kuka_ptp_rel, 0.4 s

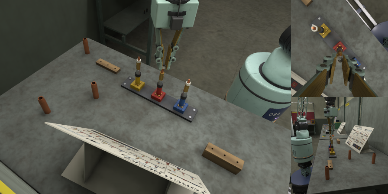R joints 93 17 120 0 43 93, 5 -585 215, 0 0 -100, 10 100 0, 16. Torso joints 50. Base. Camera 545 -819 699, -62 20 -76, 23 97 6

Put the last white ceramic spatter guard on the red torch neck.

PTP_REL {A1 0.29, A2 0.20, A3 0.23, A4 0.01, A5 -0.40, A6 -0.30}
GRIP(0.0)
